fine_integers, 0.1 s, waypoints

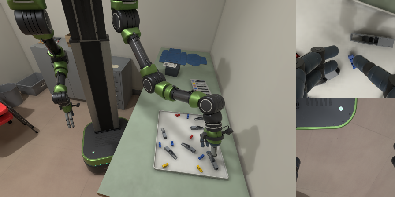R 117 -215 652, 15 3 -99, 98 9 15, 126, tips 0 -75 146, 12 74 147, -12 74 147. L 685 486 880, -9 14 -99, 99 -13 -11, 20, tips 0 19 145, 12 -18 147, -12 -18 147. Base. Camera 1002 104 1476, -76 22 -62, 25 97 3
11688,-21458,65202,20565,22520,1890,12610,0,-7497,14554,1152,7375,14669,-1151,7376,14669,68468,48621,88027,-22519,-19523,-332,1998,0,1883,14528,1152,-1818,14711,-1151,-1833,14683,0,0,0

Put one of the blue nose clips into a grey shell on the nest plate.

11644,-21437,65209,20539,22478,2003,12610,0,-7483,14560,1152,7360,14675,-1151,7360,14675,69187,48057,86582,-22550,-19553,-439,1942,0,1924,14494,1152,-1778,14706,-1152,-1792,14678,-5,7,-2
